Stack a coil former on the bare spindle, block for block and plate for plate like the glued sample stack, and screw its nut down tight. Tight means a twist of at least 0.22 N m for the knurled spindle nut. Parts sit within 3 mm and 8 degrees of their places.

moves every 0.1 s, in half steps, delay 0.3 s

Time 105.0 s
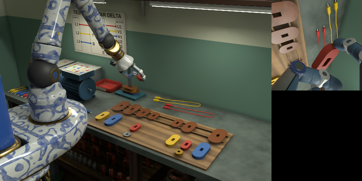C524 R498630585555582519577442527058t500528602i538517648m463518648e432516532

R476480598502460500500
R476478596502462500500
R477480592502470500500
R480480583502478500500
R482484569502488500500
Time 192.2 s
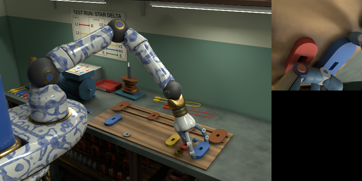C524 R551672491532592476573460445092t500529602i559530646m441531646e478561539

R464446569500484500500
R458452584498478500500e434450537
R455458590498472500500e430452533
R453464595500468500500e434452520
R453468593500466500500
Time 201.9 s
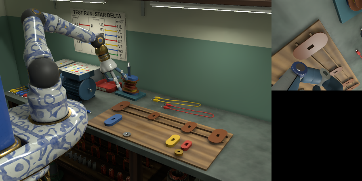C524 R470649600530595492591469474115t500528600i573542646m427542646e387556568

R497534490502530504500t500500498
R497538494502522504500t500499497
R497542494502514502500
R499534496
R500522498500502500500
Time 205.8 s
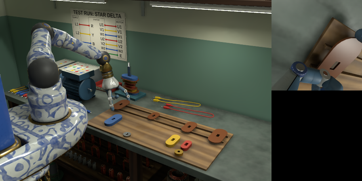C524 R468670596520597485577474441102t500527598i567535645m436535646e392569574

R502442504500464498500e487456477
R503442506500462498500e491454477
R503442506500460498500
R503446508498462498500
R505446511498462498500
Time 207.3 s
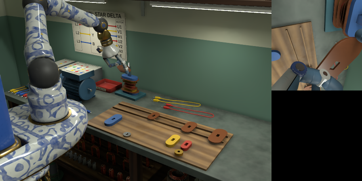C524 R474625608527596509590472533102t500527598i567535645m436534646e397534557

R524488547502462500500
R524494549502464500500
R525498551502470500500
R524504549502480500500
R522510546502488500500
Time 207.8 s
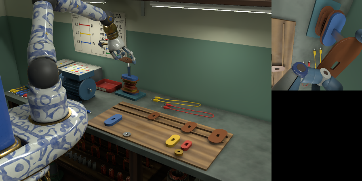C524 R479620619523596518575471559102t500527598i567535645m436534646e406534558

R518508534
R511506521502498500500
R505502509
hold
hold
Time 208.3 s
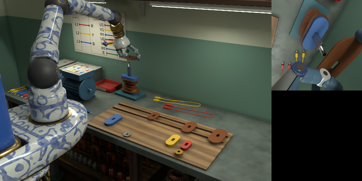C524 R485622631520596522564471571102t500527598i567535645m436534646e416541563

hold
R493502493
R488506483500500498500
R485506478e477488493
R485508480
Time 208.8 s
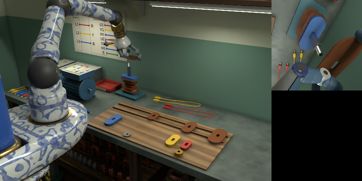C524 R485622632520595522564470571102t500527598i567535645m436534646e416540563

R493510489
R498514496
R500514500
R500512500
R500510500
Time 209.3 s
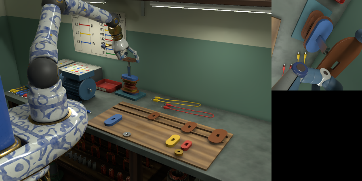C524 R482624628521595522563469571102t500527598i567535645m436534646e412538562

R500510498
R500508498
hold
hold
hold
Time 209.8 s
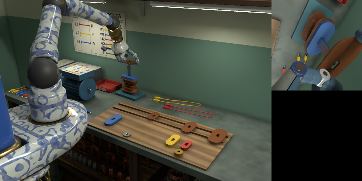C524 R482628628521595522563470571102t500527598i567535645m436534646e413539563

R500508500
R500518500
R500526500
R500530500
R502538500
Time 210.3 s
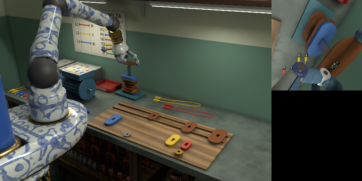C524 R482630628521595522563470571102t500527598i567535645m436534646e413540563

R500548500
R500552500
R500548500
R500536498e500520512
R500524498e497514508
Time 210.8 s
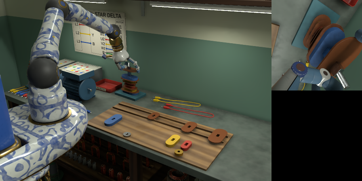C524 R482641628521595522563470571102t500527598i567535645m436534646e415544566

R500516500e501508504
R500510500
R500504500
hold
hold
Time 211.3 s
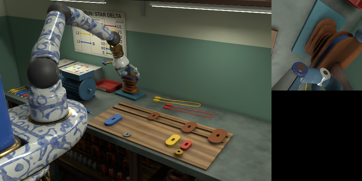C524 R482648628521595522563470571102t500527598i567535645m436534646e415548568

Ri504502501m497502502
Ri502501501m500500502
Ri501501502m501499503
Rt500500501i505503499m496502500
Rm493504498
Ri503502499m490506497
Rt500500502i500502500m494505498
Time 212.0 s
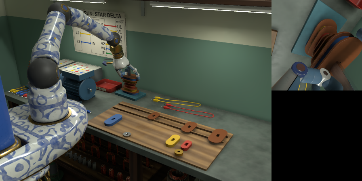C524 R482648628521595522563470571106t500527598i571538646m434536648e415548568

Ri499502500m498503499
Rt500501502
hold
Rt500500497i500501500
Rt500499497
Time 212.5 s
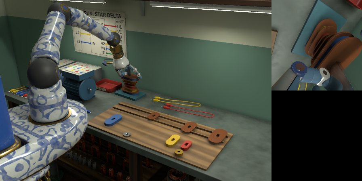C524 R482648628521595522563470571115t500528601i573541645m426542645e415548568

R500498500
R500488500
R499478496
R494468481500504500500
R487464463500512498500
R481474448502524498500t500500501
R480492440502532498500
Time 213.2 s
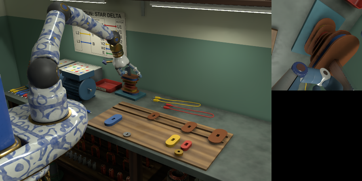C524 R482645627521595522563469571115t500527598i573542645m427542645e414545566

R480504438500538498500t500501501
R480510440500540498500t500501502
R479512442500540498500
R481514442500540498500e447512499
R481516444500540498500t500499498
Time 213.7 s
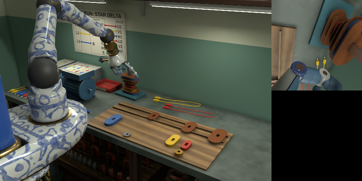C524 R478641614527595519577467555115t500528599i573542645m427542645e405539562

R481518444499540496500
R481518444499540496500t500499498
R481518444500538498500
R481520444500538498500
R483518444498540496500
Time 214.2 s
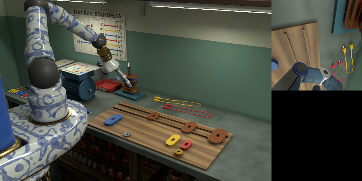C524 R473645599534594509591465523115t500528599i573542645m427542645e393540561

R481518446498540496500
R481518446499540496500t500500501e460536505
R481520446500538498500e464536505
R483520444498538498500t500501501e469534506
R483522446498540498500t500501501
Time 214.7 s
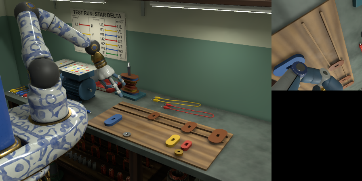C524 R468650582537593495592462486115t500527599i573542645m427542645e380548561

R483524448498540498500t500501502
R483528448498534498500t500500501
R484532450498530498500t500499498
R487536459498522498500
R490540471498512500500
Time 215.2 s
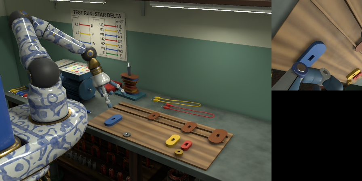C524 R463656568535592481580460455116t500528601i573542645m427542645e374556562

R496534484
R499522494
R500512500
R500504500
Rt500500501
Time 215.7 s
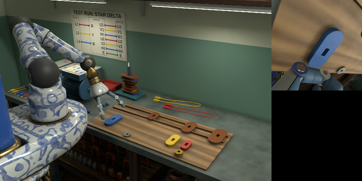C524 R460665559532591475573459445115t500527599i573542645m427542645e375561565

hold
R500500500t500501501
R500508502t500501501
R500516502t500501502
R502526502502502500500t500500501e503520510
R502530502t500499498e507524511
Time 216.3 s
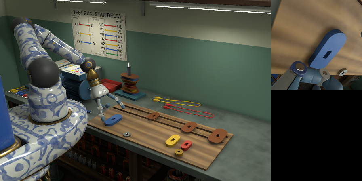C524 R460667559532591475573459445116t500528600i573542645m427542645e375561565

R500526500e509518509
R498516500e507508505
R500508500
hold
hold
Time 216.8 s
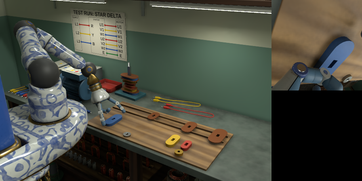C524 R461673560532591475573460444115t500528599i573542645m427542645e376566567

hold
Rt500500501i493496502m506497502
Ri492495502m508496502
Rt500501502i492495502
Ri492496501m507496501
Rt500501502i492496501m507496501
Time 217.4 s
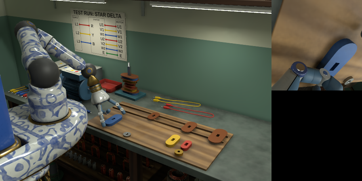C524 R461674560532592476573460444111t500527599i570540646m429540646e377566568

Rt500500501i493496500m507496500
Rt500499498i493496500m506496500
Rt500499497i493496499m507497499
Ri491496500m509497500
Ri488496500m512498500
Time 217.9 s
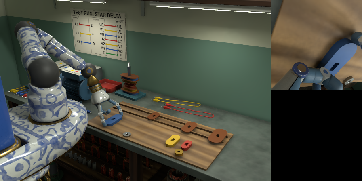C524 R461674560532592476573460444096t500528602i560534647m439535647e377566568

Ri484497501m517497501
Ri483497500m520497501
R500498500
R500490500
R500478500
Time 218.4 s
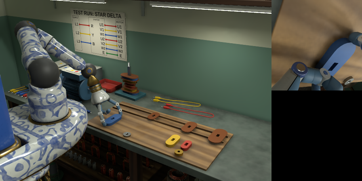C524 R461674560532592476573460444092t500527599i559531646m440533646e377566568

R501462504500496500500
R503446512498492500500
R507438525498482500500
R512438535500472498500
R513444541500466498500
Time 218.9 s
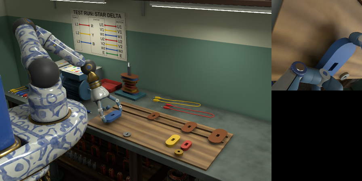C524 R461666561533592477574460446092t500527599i559531645m440533646e375561565

R514450545498464498500e496470480
R516456546498464498500e500474484
R516460546500462498500e508470485
R516462548500462498500
R516462550500464498500
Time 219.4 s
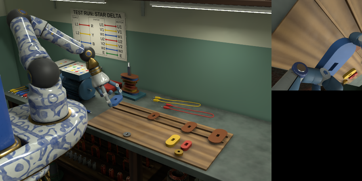C524 R464652572539591487586459471092t500527599i559531645m440533646e374551560

R518464550502464498500
R518464550502462500500
R519466552500462500500
R519466554500464498500
R517468554502464498500
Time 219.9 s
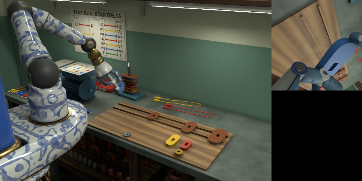C524 R469642586542591501591458502092t500527599i559531645m440533646e380541556

R517468552502462498500
R519468552502462500500
R519470554502464500500e542476495
R519470556502464500500
R519470556502462498500
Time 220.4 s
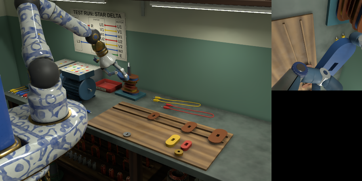C524 R474633601541590515584457533092t500527599i559531645m440533646e390533554

R519470554502464498500
R519470554502464500500
R519470556502468500500
R521468556502474500500
R519472552502484500500
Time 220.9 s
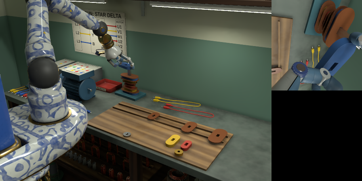C524 R478626616534590528568456558092t500527599i559531645m440533646e402529553

R515478542502492500500
R510484531
R506488519
R503494508
hold
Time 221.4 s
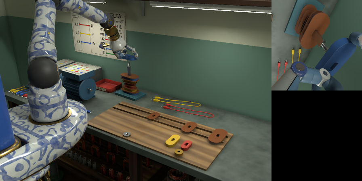C524 R483619628530589533560455567092t500527598i559531645m440533646e408531556

hold
hold
R500504500
R498510500
R498520500500502502500
R500528500
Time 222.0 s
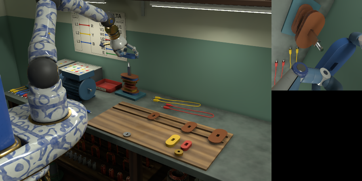C524 R483619629530589533560455566092t500527599i559531645m440533646e409532557

R500528500
R500522500e499510508
R500516500
R500512500
R500508500
